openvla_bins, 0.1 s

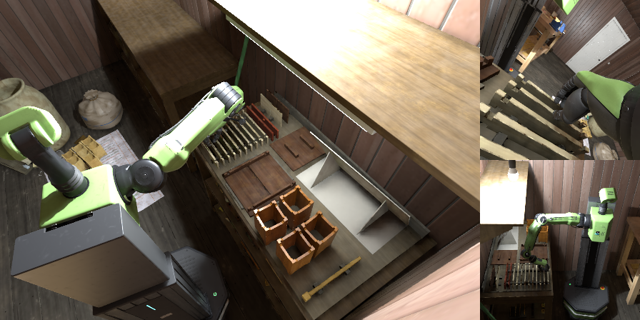R -134 -86 1296, -16 58 80, -85 33 -40, 14, tips 15 32 124, 24 61 125, 6 61 126, -10 40 66. Base. Camera 1054, -8 -60 -80

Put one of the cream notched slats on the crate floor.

128 130 132 131 130 127 37 128 128 128 128 128 128 128 128 128 128 128 128 128 128 128
